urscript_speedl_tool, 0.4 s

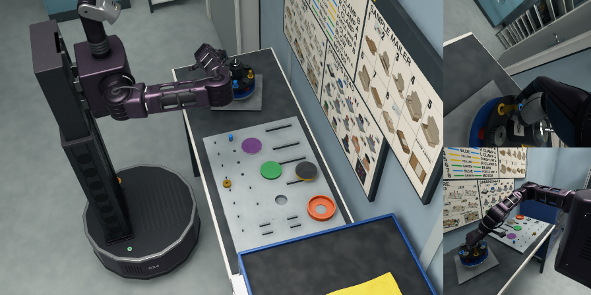R -97 1441 1534, 34 94 2, -2 -2 100, 2, tips 13 28 104, 13 50 106, 6 37 54, -9 35 48, -18 35 44. Base. Camera 1577, -5 78 62, 100 7 0

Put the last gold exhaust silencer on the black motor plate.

speedl(in_tool([0.004, 0.001, 0.008, 0.00, 0.00, 0.00]), a=5)
rq_move(254)
set_thumb([0.003, -0.001, 0.003])
set_index([0.000, 0.000, 0.000])
set_middle([0.000, 0.000, 0.000])
set_ring([0.000, 0.000, 0.000])
set_little([0.000, 0.000, 0.000])
set_base([0.000, 0.000, 0.000])
